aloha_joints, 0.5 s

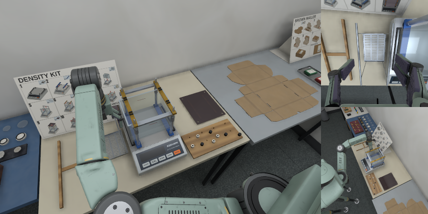R joints -62 106 78 82 75 104 -8, 750 182 977, 0 0 -100, -26 -97 0, 93. Torso joints 606. Base. Camera 325 251 1542, 50 -41 -76, -62 -79 1
[-1.087, 1.849, 1.364, 1.433, 1.314, 1.807, -0.148, 0.78, 0.606, 0.000, 0.000, 0.000]

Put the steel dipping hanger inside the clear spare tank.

[-1.111, 1.793, 1.406, 1.500, 1.358, 1.742, -0.168, 0.78, 0.606, 0.000, 0.000, 0.000]
